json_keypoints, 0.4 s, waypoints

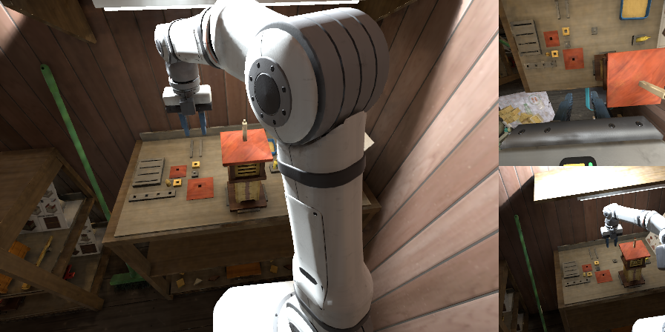R 511 246 349, 0 1 -100, 4 -100 -1, 35. Head -6 46. Camera 4 142 722, 69 -7 -72, -10 -100 0
{"arm": {"points": [511.1, 245.0, 469.2, 510.2, 273.3, 349.4, 512.3, 218.3, 349.0]}, "head": [-0.097, 0.809]}

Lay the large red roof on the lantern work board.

{"arm": {"points": [512.6, 160.6, 516.2, 511.5, 186.4, 396.2, 513.8, 135.3, 396.1]}, "head": [-0.097, 0.808]}
